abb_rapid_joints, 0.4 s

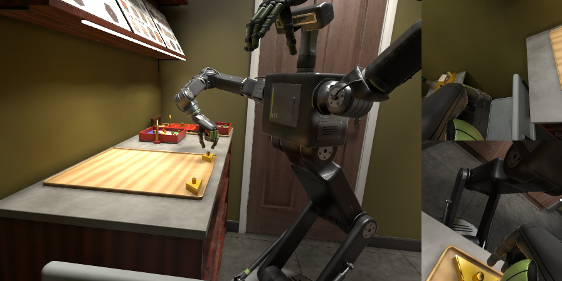R joints 111 61 -123 117 130 -79 -104, 289 -235 929, 0 0 -100, -84 55 0, 13, tips 15 27 124, 16 67 125, 7 44 74, -10 40 66, -22 40 59. L joints 7 130 38 113 122 -78 43, 343 254 1275, 0 0 -100, -100 0 0, 96, tips 15 12 123, 21 -106 124, 4 -106 125, -13 -107 122, -28 -104 102. Torso joints 403. Base. Camera 705 789 1196, -38 -90 -22, -93 38 4
T_ROB_R: MoveAbsJ [110.9,61.4,-122.9,117.4,130.1,-79.0,-103.5], vmax, fine, tool0;
T_ROB_R: g_MoveTo 12.8;
T_ROB_R: Set_thumb [15.3,27.4,123.8];
T_ROB_R: Set_index [15.5,66.5,125.3];
T_ROB_R: Set_middle [6.7,43.8,73.7];
T_ROB_R: Set_ring [-10.1,40.4,65.7];
T_ROB_R: Set_little [-21.6,39.5,59.2];
T_ROB_L: MoveAbsJ [7.1,130.3,38.1,112.9,122.3,-78.2,42.8], vmax, fine, tool0;
T_ROB_L: g_MoveTo 96.0;
T_ROB_L: Set_thumb [15.0,12.0,123.1];
T_ROB_L: Set_index [21.1,-105.7,124.2];
T_ROB_L: Set_middle [4.0,-106.2,125.3];
T_ROB_L: Set_ring [-12.6,-106.9,121.5];
T_ROB_L: Set_little [-28.2,-104.4,102.2];
Set_torso [402.6];
Set_base [0.0,0.0,0.0];

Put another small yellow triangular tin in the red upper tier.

T_ROB_R: MoveAbsJ [110.0,61.2,-123.1,117.4,129.5,-78.3,-103.7], vmax, fine, tool0;
T_ROB_R: g_MoveTo 12.9;
T_ROB_R: Set_thumb [15.4,27.3,123.9];
T_ROB_R: Set_index [15.5,65.4,125.2];
T_ROB_R: Set_middle [6.6,43.7,73.4];
T_ROB_R: Set_ring [-10.1,40.4,65.9];
T_ROB_R: Set_little [-21.4,39.5,58.9];
